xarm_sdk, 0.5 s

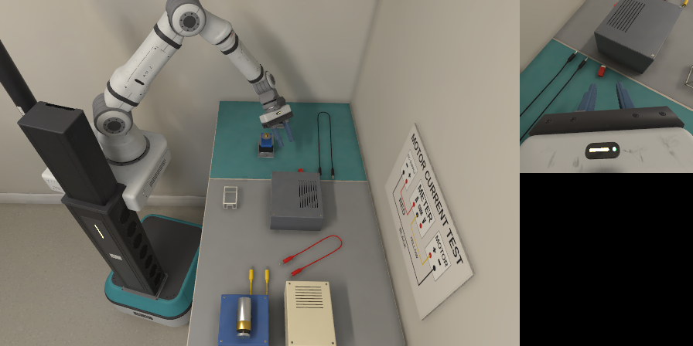R 256 -540 114, -45 -52 -73, -76 65 0, 36. Base. Camera -666 -679 1045, 62 16 -77, 26 -97 1
arm.set_servo_cartesian([256.5, -540.4, 113.7, 179.8, -43.2, -130.5])
arm.set_gripper_position(277)
base.move(0.0, 0.0, 0.0)

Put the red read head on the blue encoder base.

arm.set_servo_cartesian([224.4, -606.0, 62.3, 179.6, -37.3, -149.5])
base.move(-0.2, 0.0, 0.0)
